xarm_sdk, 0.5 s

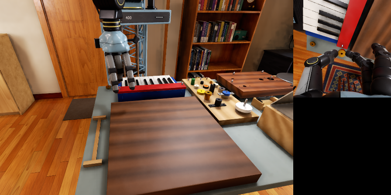R 554 -249 89, -1 1 -100, 100 0 -1, 21, tips 0 -24 175, 30 96 176, 0 20 177, -30 94 176. Camera 1136 -387 337, -78 37 -51, 42 91 1
arm.set_servo_cartesian([554.4, -248.5, 89.1, -179.7, -0.4, 89.8])
arm.set_gripper_position(115)
arm.move_thumb(0.0, -24.2, 175.4)
arm.move_index(30.3, 96.0, 176.1)
arm.move_middle(0.0, 19.8, 177.3)
arm.move_ring(-30.3, 93.9, 176.0)

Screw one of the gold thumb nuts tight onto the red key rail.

arm.set_servo_cartesian([554.6, -247.8, 86.3, -180.2, -0.4, 89.8])
arm.set_gripper_position(33)
arm.move_thumb(0.0, -15.9, 172.8)
arm.move_index(30.3, 96.3, 176.0)
arm.move_middle(0.0, 6.9, 172.9)
arm.move_ring(-30.3, 94.0, 175.9)
